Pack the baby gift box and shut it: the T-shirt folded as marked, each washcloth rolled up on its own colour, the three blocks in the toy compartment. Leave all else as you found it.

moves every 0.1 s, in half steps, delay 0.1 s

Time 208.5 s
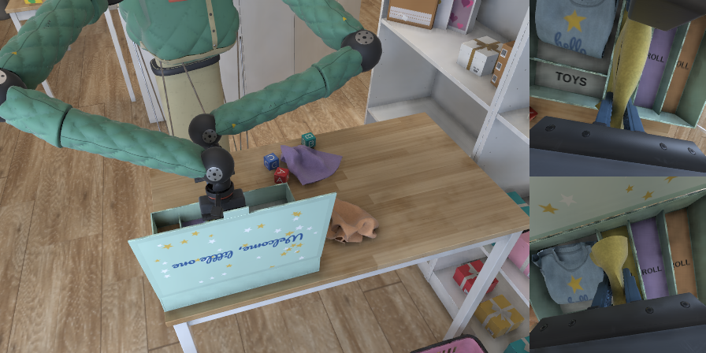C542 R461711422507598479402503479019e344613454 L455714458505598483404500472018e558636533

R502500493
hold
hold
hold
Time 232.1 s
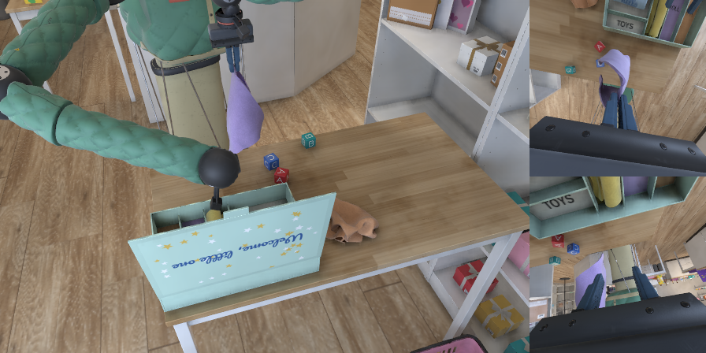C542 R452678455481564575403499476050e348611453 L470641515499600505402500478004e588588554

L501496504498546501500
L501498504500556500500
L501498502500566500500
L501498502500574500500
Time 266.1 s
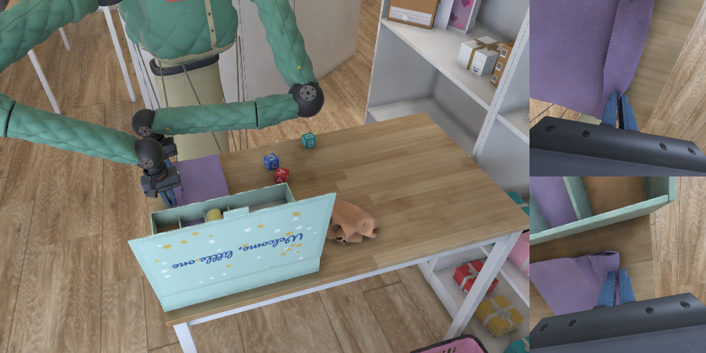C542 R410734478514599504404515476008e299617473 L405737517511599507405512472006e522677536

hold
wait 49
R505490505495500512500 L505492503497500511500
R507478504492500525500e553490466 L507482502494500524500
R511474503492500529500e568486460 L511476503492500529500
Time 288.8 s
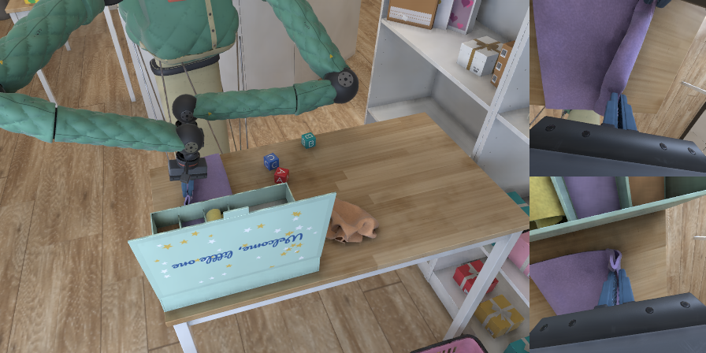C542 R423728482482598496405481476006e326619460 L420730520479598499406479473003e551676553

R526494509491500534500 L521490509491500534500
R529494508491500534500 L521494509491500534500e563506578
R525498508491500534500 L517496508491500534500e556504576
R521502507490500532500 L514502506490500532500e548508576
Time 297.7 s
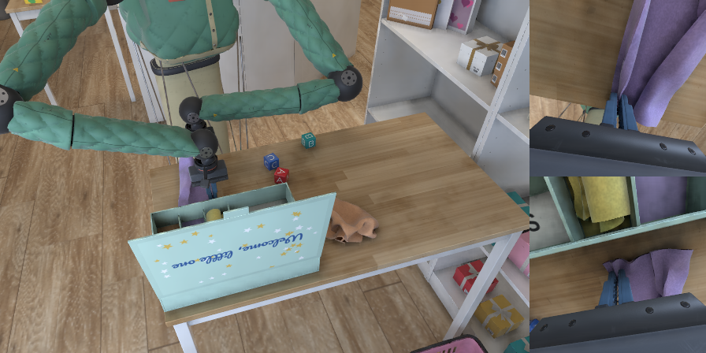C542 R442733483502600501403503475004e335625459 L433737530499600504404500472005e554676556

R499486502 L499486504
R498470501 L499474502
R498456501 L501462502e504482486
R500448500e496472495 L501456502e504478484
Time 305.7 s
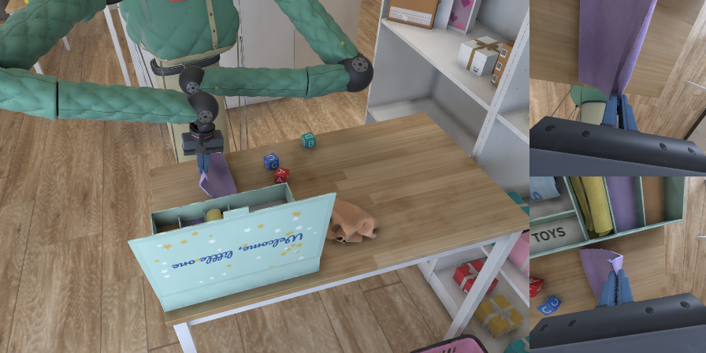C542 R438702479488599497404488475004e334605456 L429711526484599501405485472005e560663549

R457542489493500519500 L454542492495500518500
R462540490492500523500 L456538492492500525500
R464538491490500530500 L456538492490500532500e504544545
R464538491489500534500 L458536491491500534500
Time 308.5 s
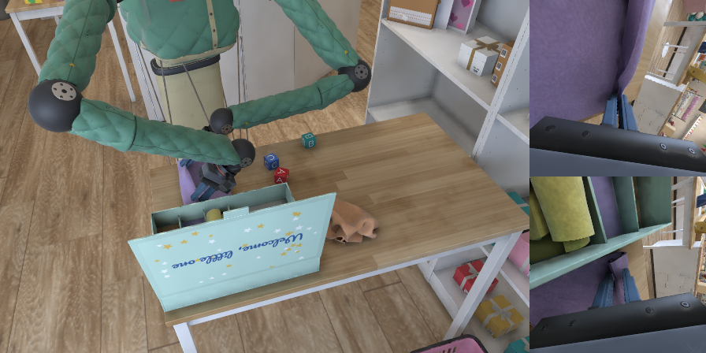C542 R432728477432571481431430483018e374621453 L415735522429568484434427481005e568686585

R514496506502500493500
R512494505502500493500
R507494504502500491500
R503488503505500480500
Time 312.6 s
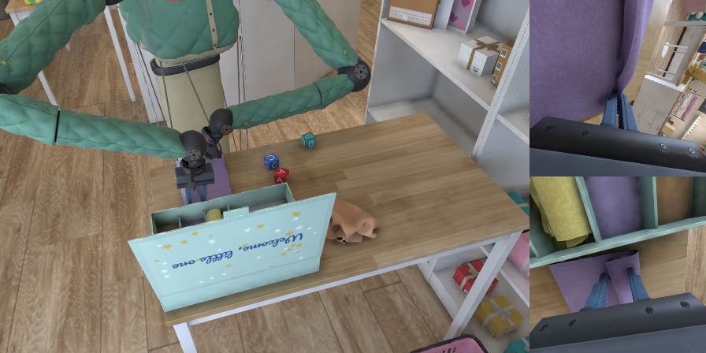C542 R431731477494600499403494476034e328621460 L415735522429568485435427480005e568686585

R501508504500500500491
R496502501
R491500498500500500490
R489500499500500500490
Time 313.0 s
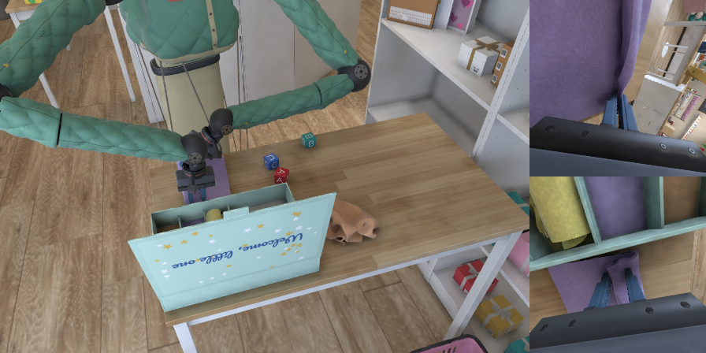C542 R431733477494600499403493476025e328622460 L415735522428568485435427480005e568686585

R489500499500500500490
R489500499500500500492e498494499
R489500499
R492500500500500500494
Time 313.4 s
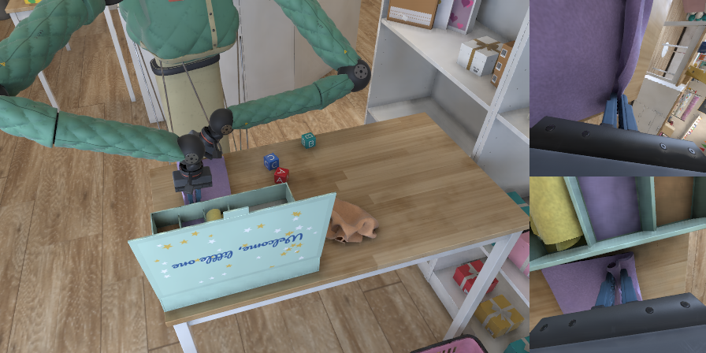C542 R428733477494600499403494476011e326621461 L415735522428568485435427480005e568686585

R494500502500500500495
R497504503
hold
hold
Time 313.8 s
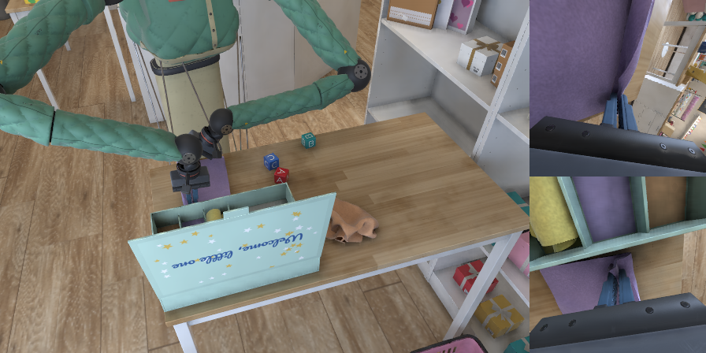C542 R427732476494600499403494476007e325620461 L415735522428568485435427480005e568686585

hold
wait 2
R495494504495500512500 L499498502
R490486503492500525500
R492482500492500529490
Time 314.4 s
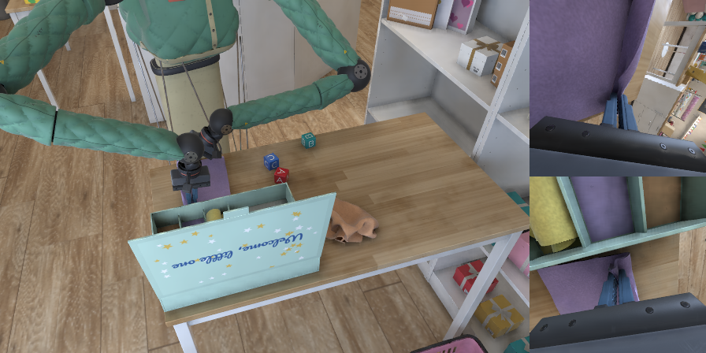C542 R427731476488599497404488476006e326620460 L414735522429568485435427480005e568686585

R491482498492500531500
R484486496491500534500 L499498502
R480490495489500536500e574492481
R480492495489500536500
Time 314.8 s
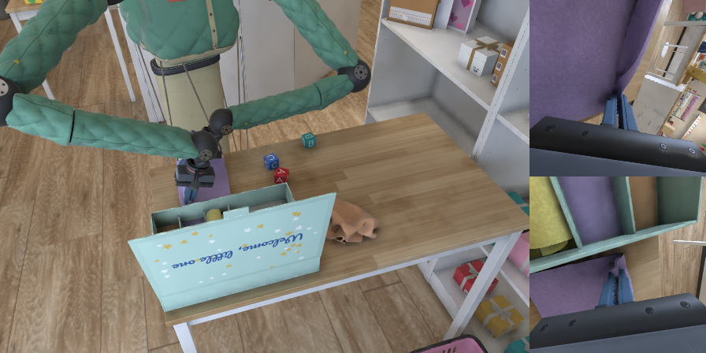C542 R424728475466594491409465477005e338618457 L414735522428568485435427480005e567686585

R486494496489500536500 L499498502
R491500498489500536500
R498500501491500534500 L499500502
R503506503492500531500
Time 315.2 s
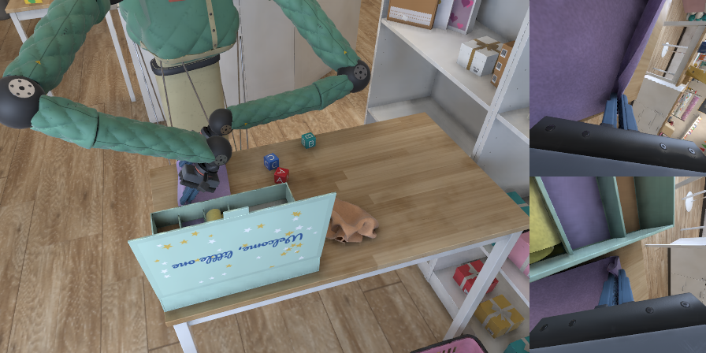C542 R422728474443581485422441481005e353618454 L414735522429568485435427480005e567686585

R505508503491500527500 L499498504500500500514
R505504503493498519500 L497496503500500500505
L497494503500500500515
L499496502
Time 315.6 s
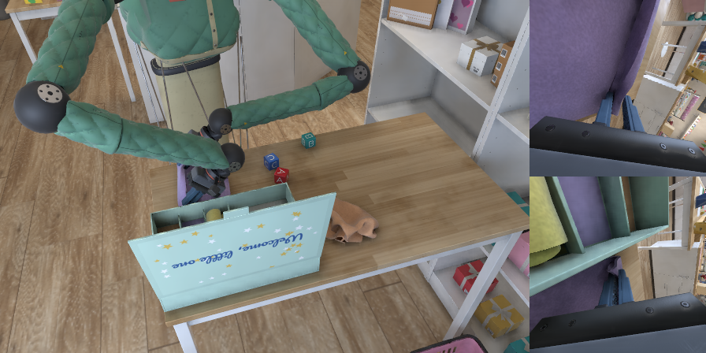C542 R424729475431570481432428484005e366622453 L414734522428568485435427480018e567686584

L499494502
R501498502 L510494506501500498500
L524496510500500494500
L528496511502500491500
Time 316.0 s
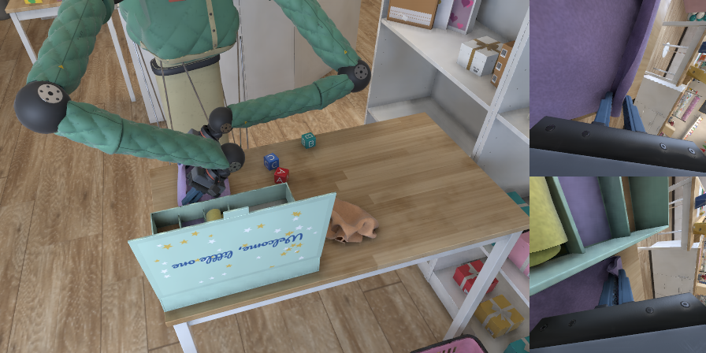C542 R424729475431570481432428483005e366622453 L415733523429569485434428480020e568686585

L527496509502500493500
L521496507502500493500
L512494505504500491500
L503488503505502480500e494480456
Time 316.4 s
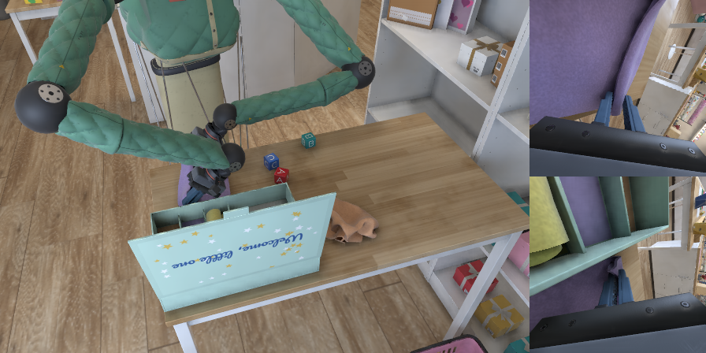C542 R424729475431570481432428484005e366622453 L421733524434573486430432479020e571683586

L501482502508502471500e481476433
L500474500509500466500e472474421
L498472501509500464500e467474420
L499474502509500464500e462472417
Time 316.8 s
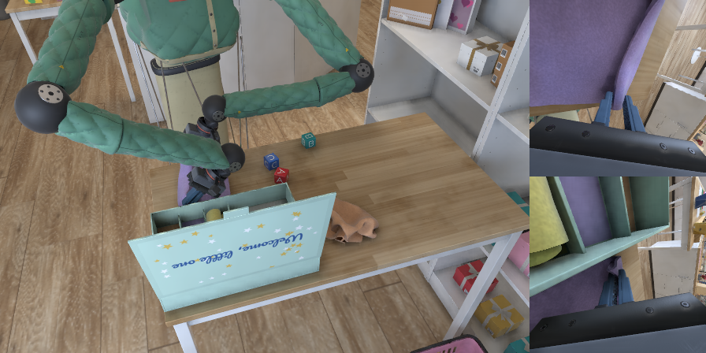C542 R424729475431570481432428483005e366622453 L421729524453588491416452475020e565678570

L499480504511500464500e457472421
L497488503509500466500e455476428
L494494502508500469505e451478431
L487498499508500471500
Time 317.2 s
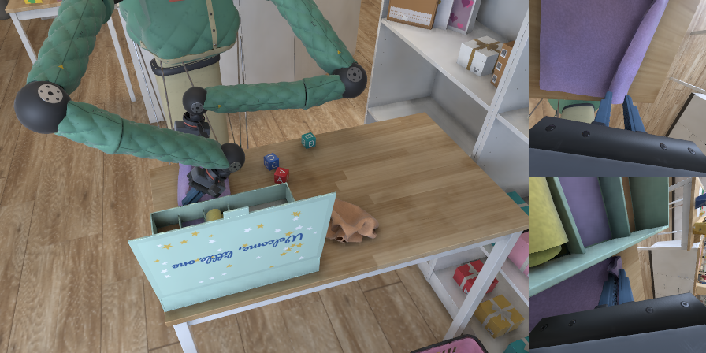C542 R424729475431570481432428483005e366622453 L421726524473596497407474473020e558675558

L482498497510500468500
L474498497510500468500
L470500496508500471506
L467502495508500471500
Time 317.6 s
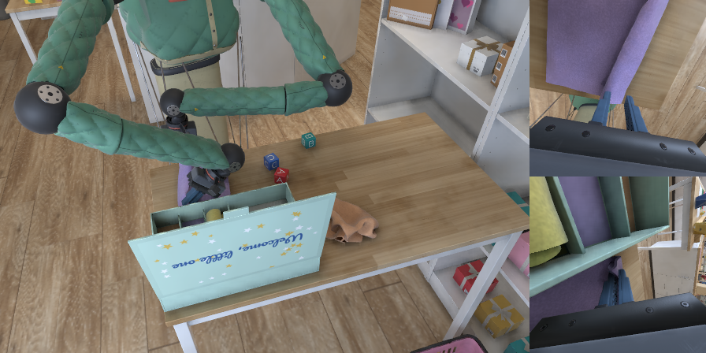C542 R424729475431570481432429483005e366622453 L417726523496600504404497472031e543672544

L469502494508500471500
L480498495505500482500
L494496500500500494500
hold
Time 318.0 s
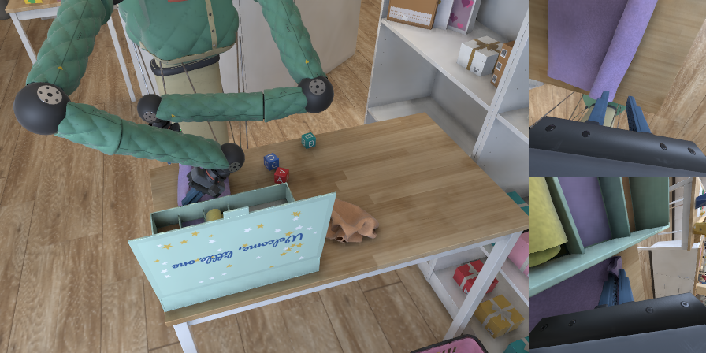C542 R424729475431570481432429483005e366622453 L412727522512599509405514472031e528671534

L501498504
L503498503
L520500505498500507500e535494513
L539502506496500514509e564494530
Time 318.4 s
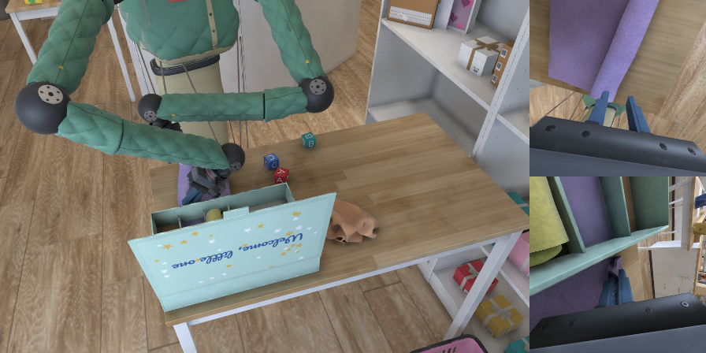C542 R424729475431570481432428483005e366622453 L412727522512599508405513472031e528671534

L548504507496500516500e575498539
L542504509497500518500e570502543
L531506508495500518500
L520510505496500516500
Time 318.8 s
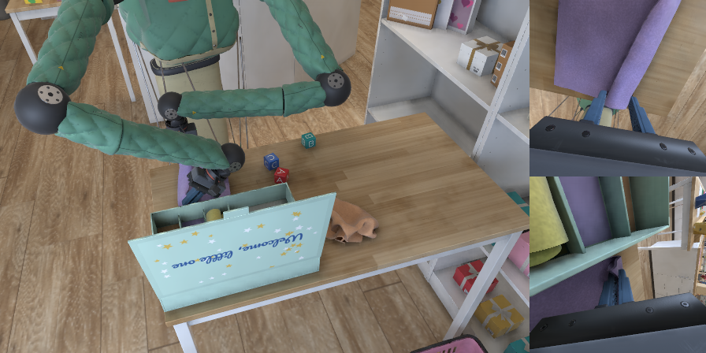C542 R424729475431570481432428483005e366622453 L421728523499600505404501472040e542670541

L514518504496500509500
L507526504
L504530505
L503528503
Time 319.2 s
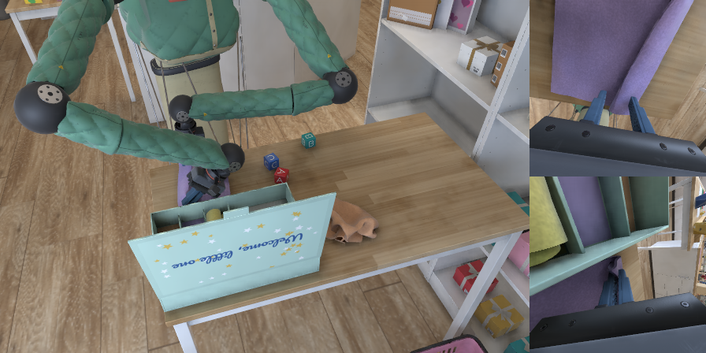C542 R424729475431570481432429483005e366622453 L424733523494600503404495472040e548672548

L501520504
L501512502500500500488
L494504500
L489502499500500500490
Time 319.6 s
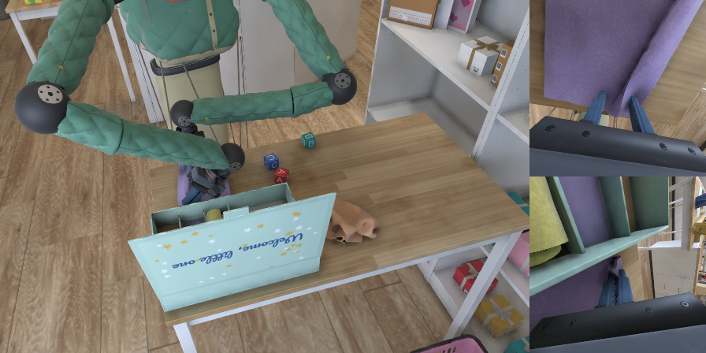C542 R424729475431570481432428483005e366622453 L424737523493600503404495472040e548674549

L487502497500500500490
L487502497499500498490
L487502499499500498490
L490502501500500500491e492496492
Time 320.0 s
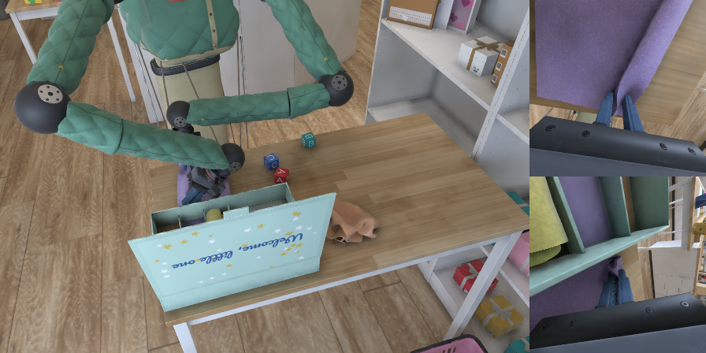C542 R424729475431570481432428483005e366622453 L420737522494600502404495472016e545675547

L492502502500500500492
L497502503500500500495
hold
L499502504
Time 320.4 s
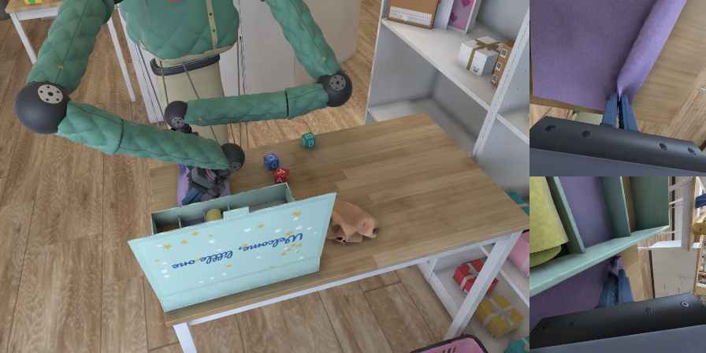C542 R424729475431570481432428483005e366622453 L419736522494600502404494472005e544674546

hold
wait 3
R499498502502500493500 L497492505498500509500
R499498502503500489500 L495482505497500518500
R499496502504500486500 L491480505494500522500
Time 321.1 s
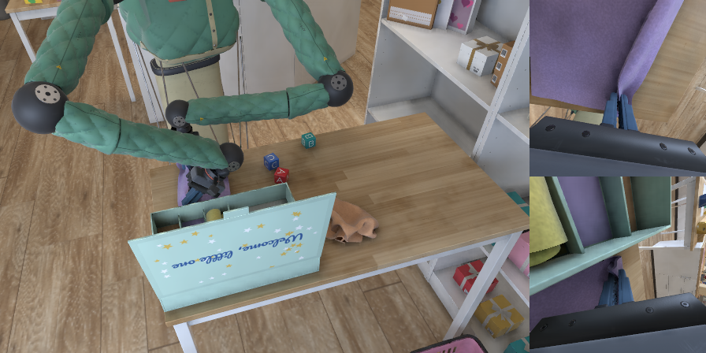C542 R423729475434572482430431483005e365622453 L419735522490599501404490472005e545675547

R499496504504500484500 L488484501494500524500
R499496502504500484500 L482490501492500525500
R498498501504500484500 L479494498492500525500
R501498502504500486500e473494501 L477496498492500525500
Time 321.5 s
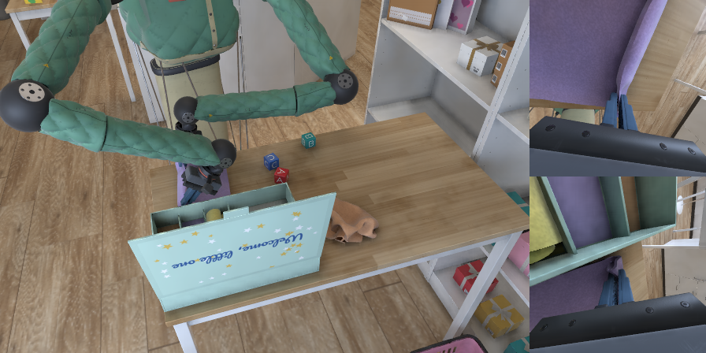C542 R423729475442580484423440481005e357620454 L415733522473596497408473473005e551678554

R499498502504500486500 L481498499492500525500
R499498502504500484500 L490500501495500518500
R499498502504500484500 L498500501497500511500e515500517
R499498502504500484500 L503504503498500509500
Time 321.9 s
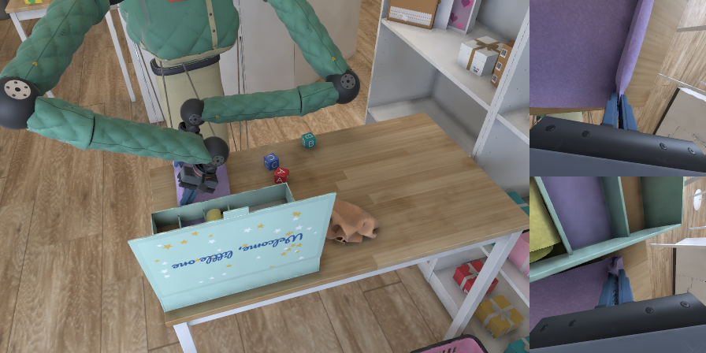C542 R422729474451586487417449479005e350619454 L412733521459591493413458474005e554682561

R499498502504500484500 L507508504498500507500
L505506505
hold
hold
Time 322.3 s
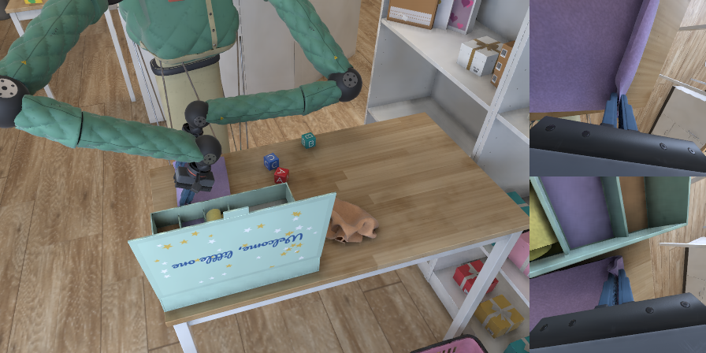C542 R421730475458590489413456478005e343618455 L412735521455589492414455475005e556682564

R501498502
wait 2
R508498506501500496515 L510498506501500496515
R517500508501500489529 L517498508502500491529
R519500507503500489500 L519500507504500491500
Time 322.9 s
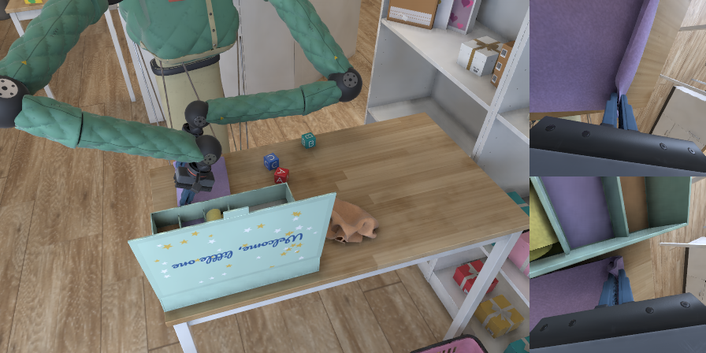C542 R422730475459590489412457478014e343618456 L413735522457590493414456475005e556682564

R516500506503500489500 L517502508504500491500
R516500506502500491500 L515502508502500491500
R514498506502500493500 L514500506500500494500
R514498504503500495500 L514500506501500496500
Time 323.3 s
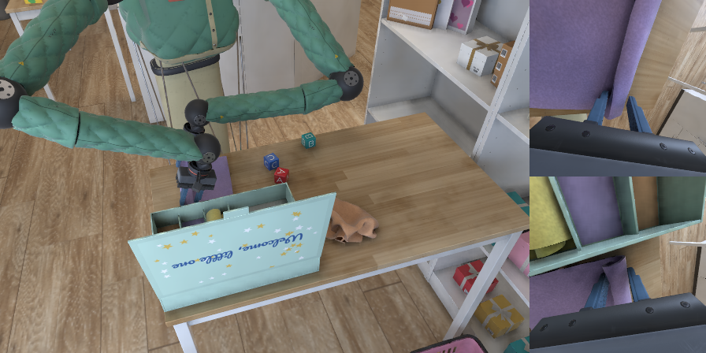C542 R425731476466594491409465477034e341619456 L417735523463593494411463474033e557680563

R512498505501500496500 L512500507503500495500
R512498505501500496500 L510500506503500495500
R510498506501500496500 L509500504501500496500
hold
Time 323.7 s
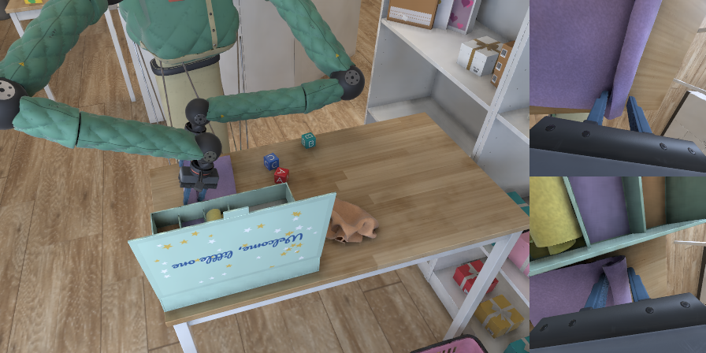C542 R428731476469595492408468477034e341620456 L419735523466594496410466473034e557679562

L503498503
hold
hold
R499496502504500486500e471496506 L501496504504500484500e482486464
R499494502508500471509 L501494504508500471509
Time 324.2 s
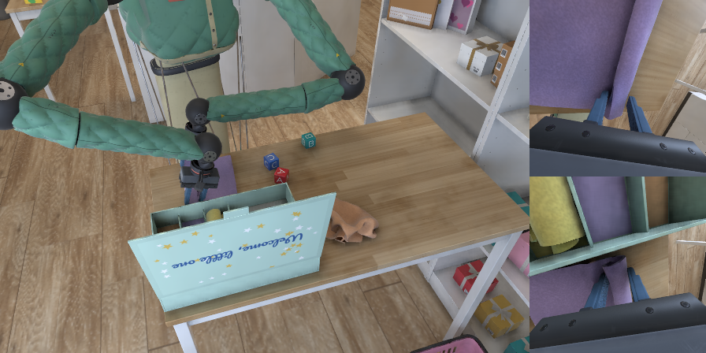C542 R428731476470595492408469477034e341620456 L420735523467594496409467473034e558679562

R496492499509502464500 L496492501509500464500
R496492499509500464500 L496492501509500464500
R498492501509500466500 L498492501509500466500
R501492502509500466500e431500528 L501490502509500466500e444476441
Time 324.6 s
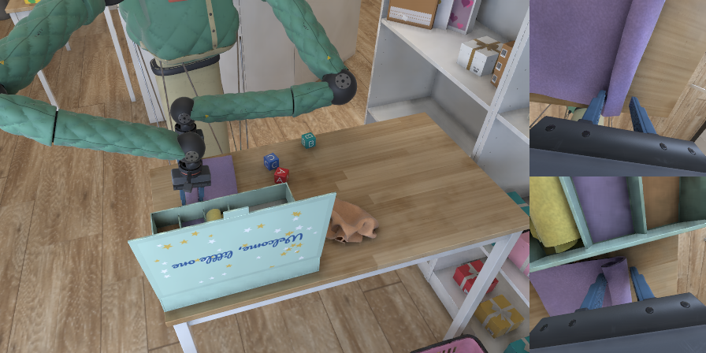C542 R427731476493600498403493476043e324620461 L420735524490600502404491472043e547675549

R501492502509500466500e433500529 L503490503509500466500e441476444
R499492502509500466500e434502533 L501490502510500468500e440478448
R497492503508500469500 L496492501508500471500e441466444
R495492504508500469496 L494492502508500469496e437446430
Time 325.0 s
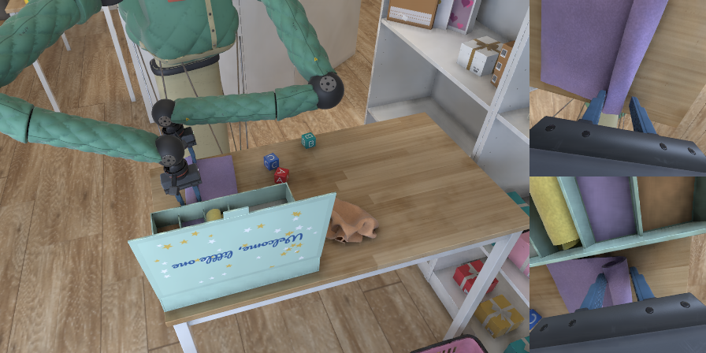C542 R426730475517598505405518476043e309619468 L420733524514599509405516472043e535671538

R495496504508500471500 L494492500508500469500e434438429
R494498502507500473493 L494496500507500473489e437442439
R494504500503500487500 L494504500503500489500e462456461
R494512500499500504500 L494512500500500506500e494476485
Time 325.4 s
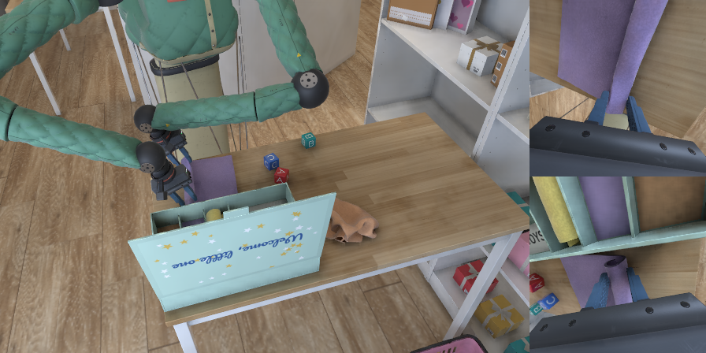C542 R424730475538592511411540478032e298620475 L419732523535592514411538474032e522659524

R499514502495500518500 L501514502495500518500e524494506
R503512503492500525500 L502514501492500525500
R501512504493500527500 L501512504493500527500
R499510502493500527500 L497510503493500527500
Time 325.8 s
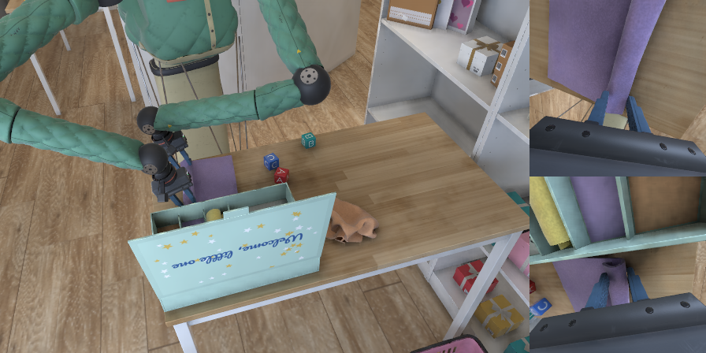C542 R424733475529595508408531477032e302621472 L418735523526596512408528473032e525657524

R496504501495500518500 L497504503494500516500
hold
L499502502501500502500
hold
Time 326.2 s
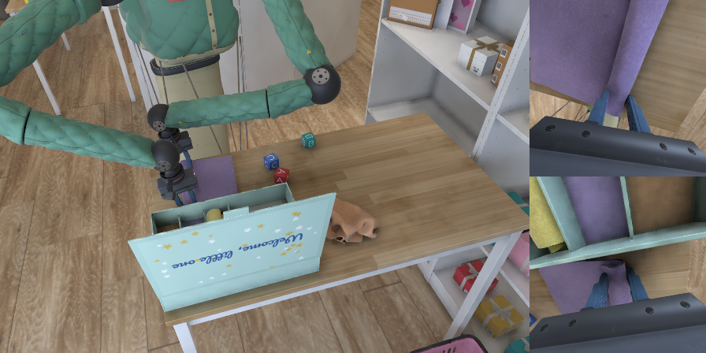C542 R424734475517598505405518476032e308621469 L418737523514599508405516472032e531659528

L501500502
R502500501500500500490 L501500502500500500490
R505500503 L505500503
R507500504500500500490 L509502504500500500490
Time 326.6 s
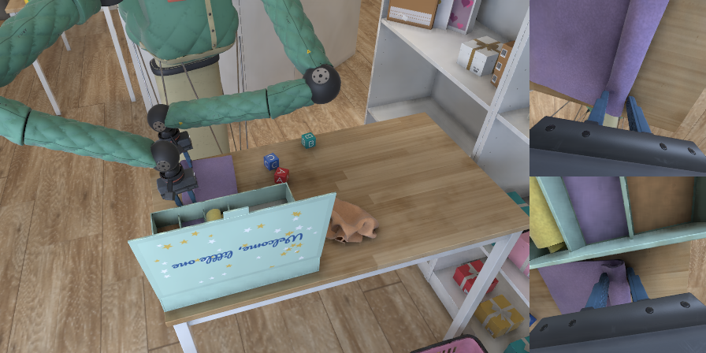C542 R424734475517598505405518476032e308621469 L418737523514599509405516472032e532659528

R510500506500500500490 L512502505
R512500505500500500490 L512500507
R512502505499500502492 L512500507500500500490
R510502506 L512502507500500500490
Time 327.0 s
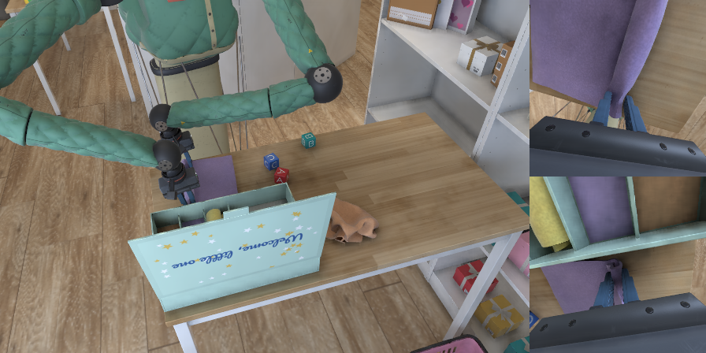C542 R425734475517598505405518476015e309622468 L419737523514599508405516472022e534659529

R508502506500500500500 L508502506500500500491
L503502503500500500493
R501502502500500500494 L501502504500500500495
L503502503
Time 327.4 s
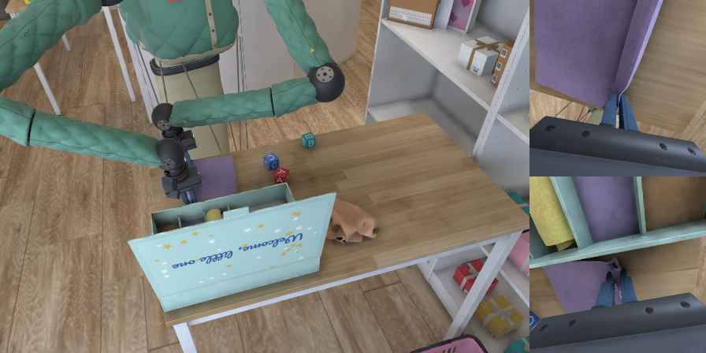C542 R427734476517598505405517476011e311622468 L421736524513599508405515473006e535659529

R502500501500500500495
R502500501500500500495
R501502502500500500495
R501502502
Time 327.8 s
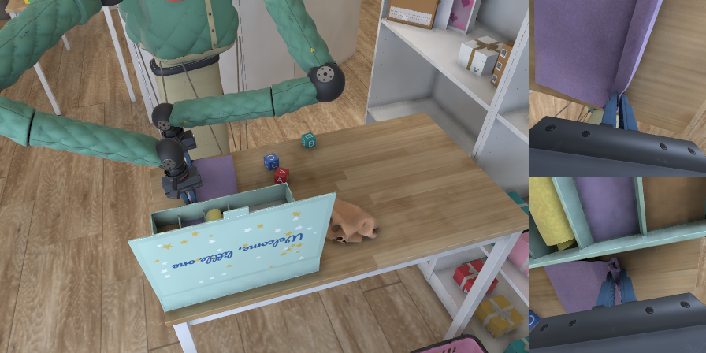C542 R427734476517598506405518476010e311622467 L421736524513599508405515472006e535659530

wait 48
R498496501e503494497 L499496502
R496492499 L496492501
R491492498497500505500 L487492497499500504490
R487494497495500512500 L478494496497500511500
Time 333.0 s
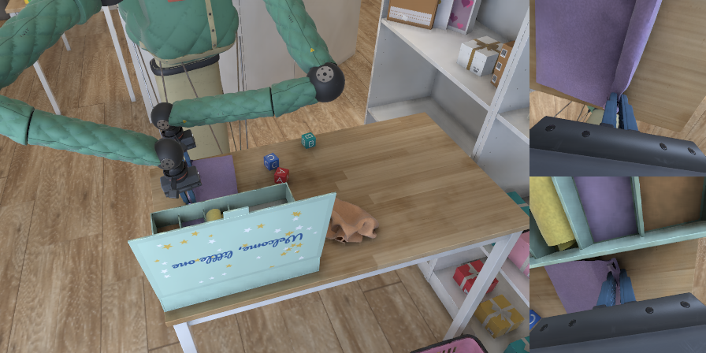C542 R426733476516598505405517476009e310621467 L420736523513599508405515472005e535658529

R483494499496500514500 L472494495496500514500e499506502
R481496497496502514500 L469496494496500514500e494506502
R482496497496502514500 L471498494496500514500e499508504
R487494499496500516500 L479496498496500516500
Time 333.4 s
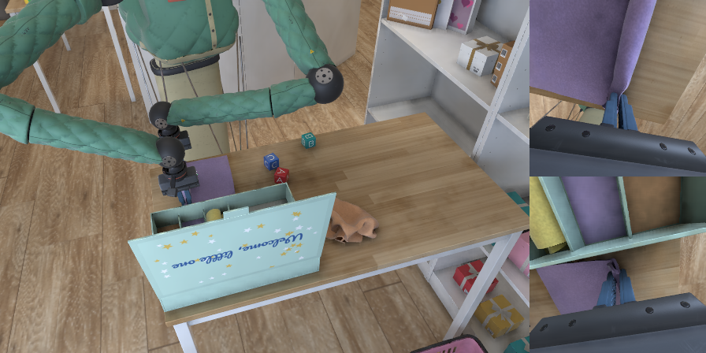C542 R422732474507600502403508476008e312620467 L414735522504600506404505472005e534660530

R496492501494500522500 L491492498494500522500
R503488503492500529500 L500488500492500529500
R507484502491500534500e584492466 L507484502491500534500
R509480502491500534500 L506480507491500534500
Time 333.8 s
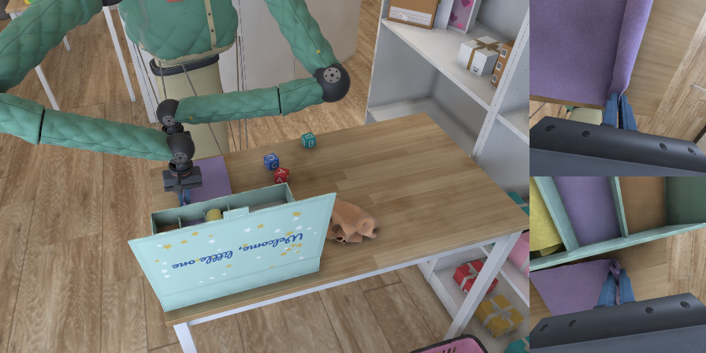C542 R422730474490599497403490476007e320619463 L412734521486599501405487472004e540662535

R509476502491500534500 L508476506489500534500
R509474504490500532500 L508476508490500532500e563510555
R507480504493500521500 L506484507493500521500
R503492503
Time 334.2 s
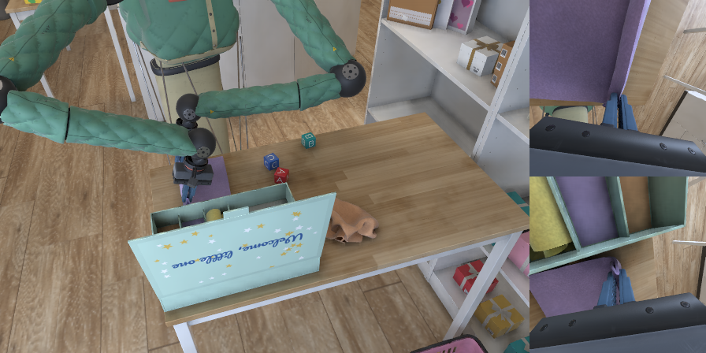C542 R425725475468594491408467477007e336616457 L413729522464593495410464474004e554666546

hold
hold
hold
hold
